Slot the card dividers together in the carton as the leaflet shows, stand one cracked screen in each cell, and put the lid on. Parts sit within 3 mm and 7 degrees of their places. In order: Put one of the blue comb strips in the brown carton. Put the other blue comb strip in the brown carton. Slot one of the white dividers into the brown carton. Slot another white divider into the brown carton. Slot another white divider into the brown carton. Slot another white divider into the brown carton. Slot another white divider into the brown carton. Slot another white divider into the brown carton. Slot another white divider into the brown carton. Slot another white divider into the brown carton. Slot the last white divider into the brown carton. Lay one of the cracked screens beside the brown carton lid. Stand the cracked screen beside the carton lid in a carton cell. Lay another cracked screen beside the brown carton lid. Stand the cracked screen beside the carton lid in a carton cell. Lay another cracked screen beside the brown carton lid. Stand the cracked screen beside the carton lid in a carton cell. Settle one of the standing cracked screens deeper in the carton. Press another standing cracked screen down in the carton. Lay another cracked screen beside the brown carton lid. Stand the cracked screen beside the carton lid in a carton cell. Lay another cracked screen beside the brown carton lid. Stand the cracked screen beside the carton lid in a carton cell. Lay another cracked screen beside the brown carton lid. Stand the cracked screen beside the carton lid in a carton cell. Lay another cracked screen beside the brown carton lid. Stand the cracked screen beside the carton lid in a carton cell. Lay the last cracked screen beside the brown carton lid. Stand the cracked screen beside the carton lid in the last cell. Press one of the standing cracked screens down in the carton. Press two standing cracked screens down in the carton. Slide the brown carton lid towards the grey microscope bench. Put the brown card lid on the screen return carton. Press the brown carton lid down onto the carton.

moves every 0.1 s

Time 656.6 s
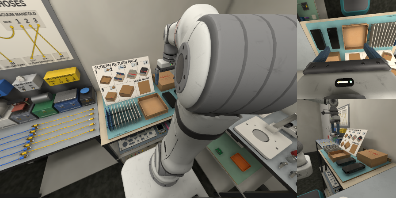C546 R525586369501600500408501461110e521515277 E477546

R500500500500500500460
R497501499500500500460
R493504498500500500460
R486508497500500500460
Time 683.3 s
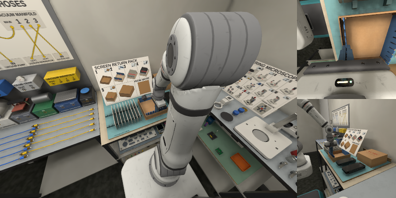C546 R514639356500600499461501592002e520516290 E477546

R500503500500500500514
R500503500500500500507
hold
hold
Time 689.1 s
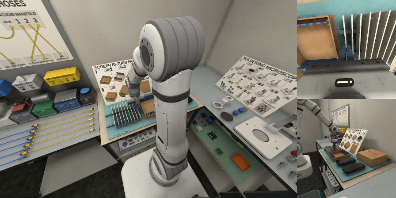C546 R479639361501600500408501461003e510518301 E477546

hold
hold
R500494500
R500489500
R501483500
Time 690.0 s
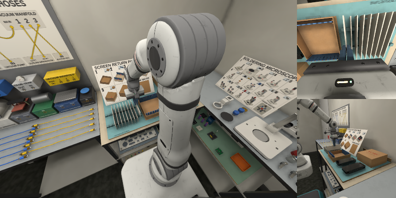C546 R479626361501600500408501461002e514516293 E477546

R534478515
R546490520
R551497522
R554501523
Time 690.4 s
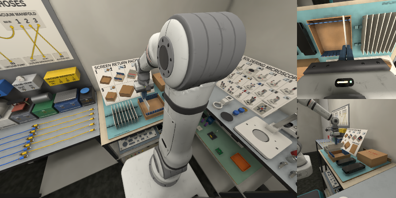C546 R496620369500600499408500461002e518516291 E477546

R554502523
R551501521
R546500518
R537502514
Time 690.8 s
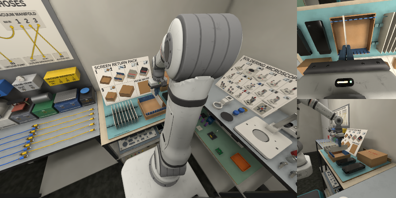C546 R516620377500600499408500461002e520517297 E477546

R526506510
R514510506
R506511503
R502508501
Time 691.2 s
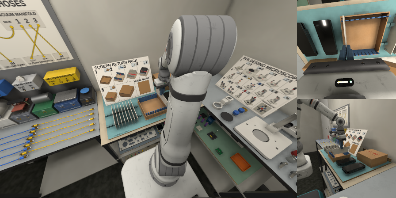C546 R524623380501600500408501461002e522518301 E477546

hold
hold
hold
R500502500
R500505500
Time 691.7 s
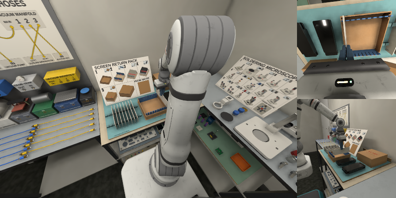C546 R524624380501600500408501461002e522518301 E477546

R500507500
R500507500
R500507499
R500508499
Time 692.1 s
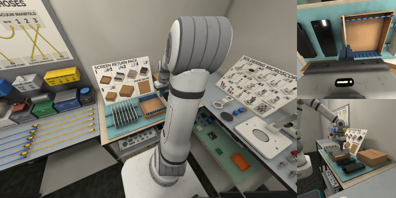C546 R524627380501600500408501461002e522518303 E477546

R500509500
R500510501
R500510500
R500510500
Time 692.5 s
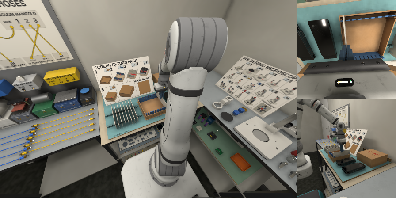C546 R524632380501600500408501461002e522519305 E477546

R500510500
R500510500
R500510500
R500510500
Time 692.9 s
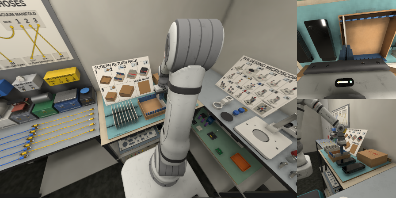C546 R524636380501600500408501461002e522520308 E477546

R500509500
R500508500
R500505500
hold
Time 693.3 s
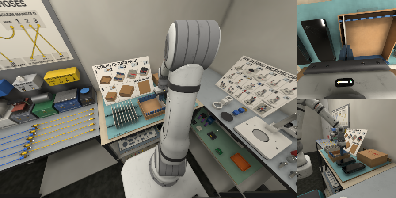C546 R524638380501600500408501461002e522520310 E477546

hold
R500500500
R500498500
hold
hold
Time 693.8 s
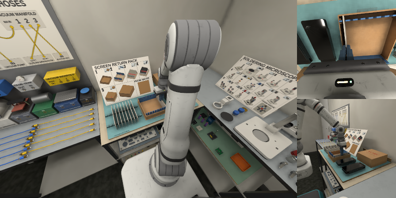C546 R524638380501600500408501461002e522520310 E477546

hold
R500501500
R500503500
R500503500
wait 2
R500502500500500500514
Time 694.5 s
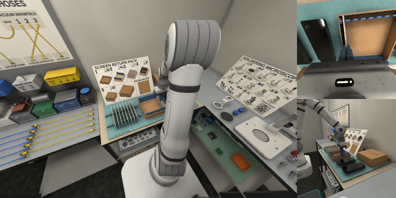C546 R524638380501600500408501461002e522520310 E477546

R500502500500500500507
hold
hold
hold
hold
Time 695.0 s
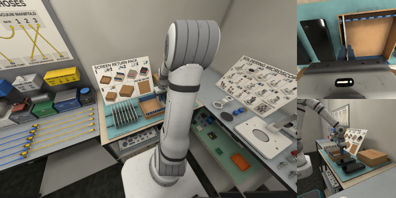C546 R524639380501600500408501461008e522520310 E477546

R500494500
R499487499
R496480498
R491478496
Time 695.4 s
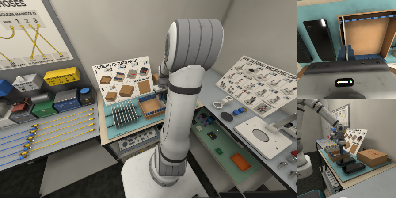C546 R523635380501600500408501461008e522519307 E477546

R478484491
R465492485
R454499481
R449500479
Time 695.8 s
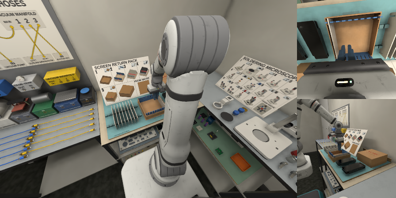C546 R510630375501600500408501461008e519517300 E477546

R448500478
R448500478
R448500478
R450500479
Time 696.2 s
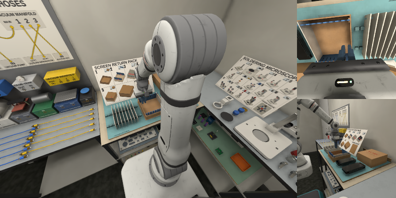C546 R492630367502600500408501461008e514517296 E477546

R458501482
R467503486
R480509492
R490514496
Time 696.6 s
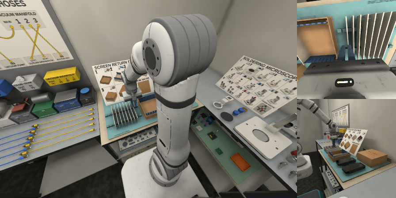C546 R475632360502600500408501461008e511517296 E477546

R497515499
R499513500
R500511500
R500510500
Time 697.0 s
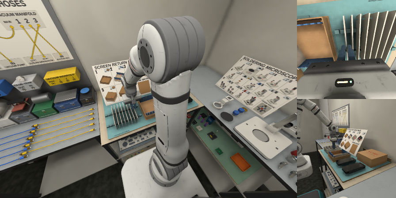C546 R474637359501600500408501461008e509518299 E477546

R500506499
hold
R500500500
hold
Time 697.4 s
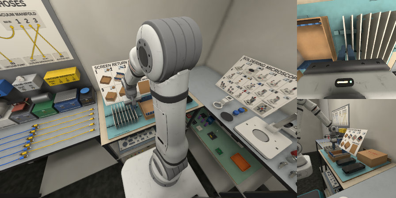C546 R474639359501600500408501461008e508518300 E477546

hold
hold
R500500500500500500492
hold
hold
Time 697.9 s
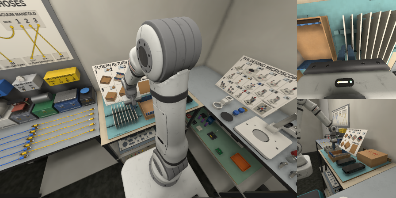C546 R474639359501600500408501461004e508518300 E477546

hold
hold
hold
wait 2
R500494500
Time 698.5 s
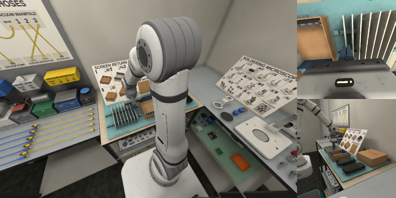C546 R474639359501600500408501461002e508518300 E477546

R500489500
R500484499
R500480500
R500471500
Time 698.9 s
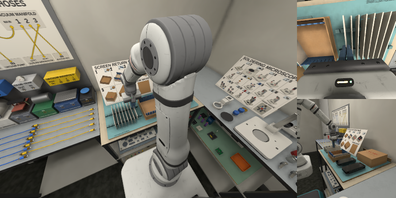C546 R474633359501600500408501461002e510517297 E477546

R502465502
R515467506
R530475513
R543487518
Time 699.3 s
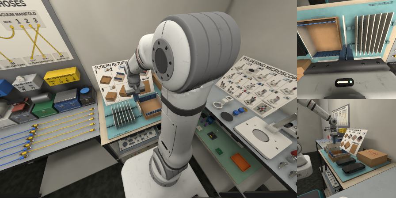C546 R482620363500600500408500461002e515516290 E477546

R550495520
R552500521
R552500522
R550500521
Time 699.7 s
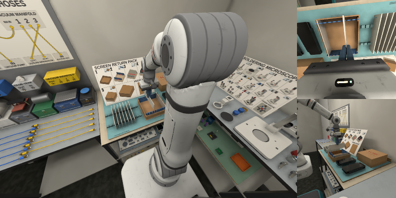C546 R503619372500600499408500461002e518516292 E477546

R547501520
R540501517
R531503513
R519507508
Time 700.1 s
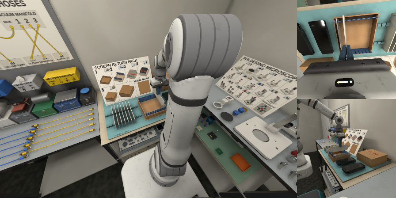C546 R518620378500600499408500461002e521517297 E477546

R509510504
R503512501
R501511500
R500509500
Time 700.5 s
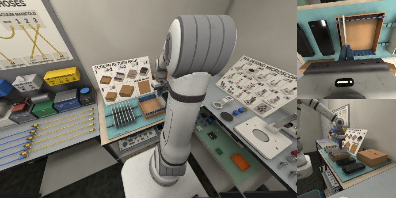C546 R519624378501600499408501461002e521517300 E477546

R500508500
R500507500
R500507500
R500509500
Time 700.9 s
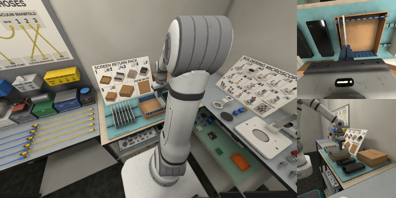C546 R519627379501600500408501461002e521518301 E477546

R500511500
R500511500
R500511500
R500511500
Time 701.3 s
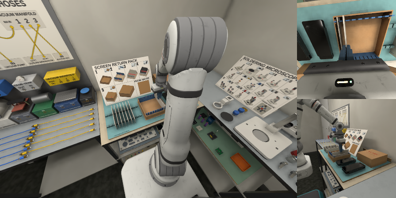C546 R519632379501600500408501461002e521518304 E477546

R500512500
R500512500
R500511499
R500510499
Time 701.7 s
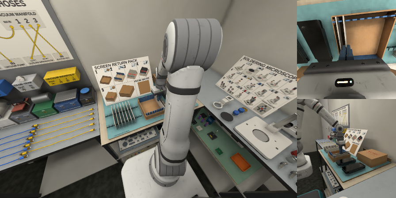C546 R519637378501600500408501461002e521519307 E477546

R500509500
R500506501
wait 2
R500503500500500500514
R500503500500500500507
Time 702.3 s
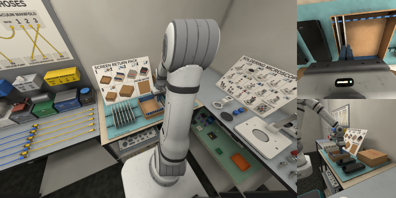C546 R519638379501600500408501461002e521520309 E477546

hold
R500502501
hold
hold
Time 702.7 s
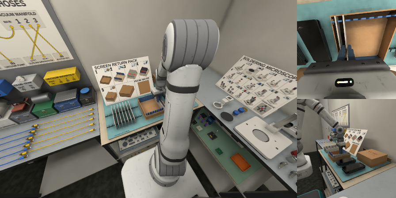C546 R519639378501600499408501461008e521520309 E477546

hold
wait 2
R500494500
R500487500
R497479498
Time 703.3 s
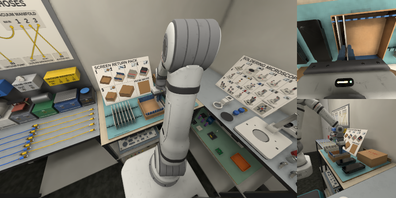C546 R519637379501600500408501461008e521519307 E477546

R491477496
R477484491
R464493485
R454499481
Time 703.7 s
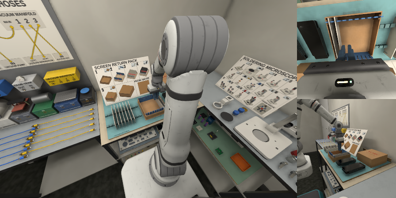C546 R513630376501600500408501461008e519518301 E477546

R449499479
R447500477
R447500477
R448501477500500501500
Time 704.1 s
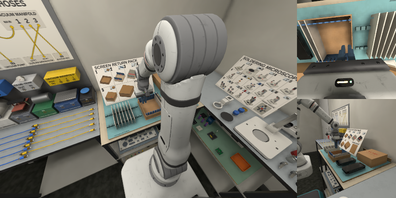C546 R490630366502600500408501461008e515517296 E477546

R449501479
R456501482
R466503486
R479508491
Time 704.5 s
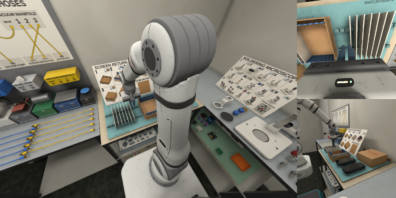C546 R472631358501600500408501461008e511517295 E477546

R490513495
R497515499
R500515500
R500513500
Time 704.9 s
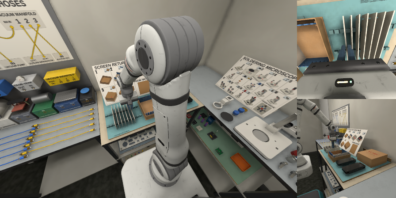C546 R469636357501600500408501461008e508518298 E477546

R500510500
R500505500
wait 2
R500500500500500500492
hold
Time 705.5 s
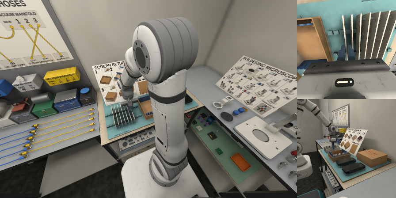C546 R469639357501600500408501461008e507518300 E477546

hold
hold
hold
hold
R500495500
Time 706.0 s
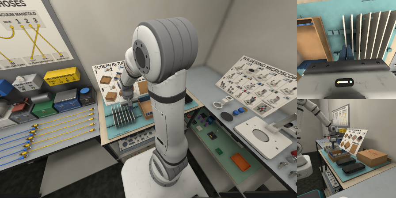C546 R469639357501600500408501461002e507518300 E477546

R500489500
R500483500
R500479500
R500472500
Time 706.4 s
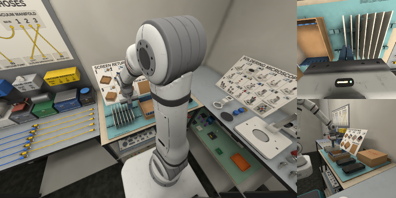C546 R469633357501600500408501461002e509517296 E477546

R503466501
R515468507
R531475513
R543487519
